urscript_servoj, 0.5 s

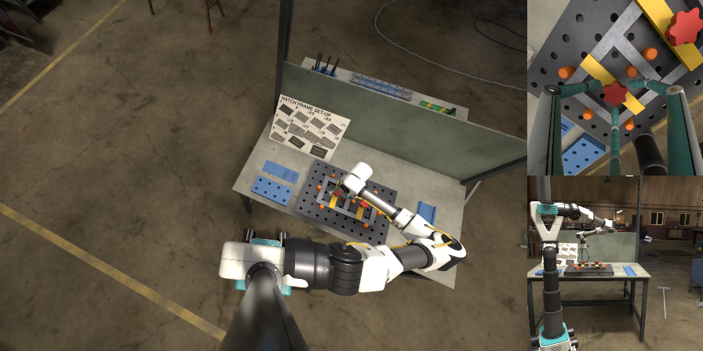R joints 30 73 -60 123 61 -75 -126, 401 -374 926, 1 -1 -100, -100 8 -1, 61, tips 0 -38 200, 32 18 199, -32 18 199. Torso joints 546. Base. Camera 28 -5 2044, 36 4 -93, 11 -99 -1
servoj([0.5297, 1.2787, -1.0507, 2.1483, 1.0591, -1.3167, -2.1983])
rq_move(166)
set_thumb([0.000, -0.038, 0.200])
set_index([0.032, 0.018, 0.199])
set_middle([-0.032, 0.018, 0.199])
set_torso([0.546])
set_base([0.000, 0.000, 0.0000])

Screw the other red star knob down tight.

servoj([0.5538, 1.2848, -1.0791, 2.1483, 1.0667, -1.3035, -2.6269])
rq_move(175)
set_thumb([0.000, -0.034, 0.200])
set_index([0.029, 0.017, 0.200])
set_middle([-0.029, 0.017, 0.200])
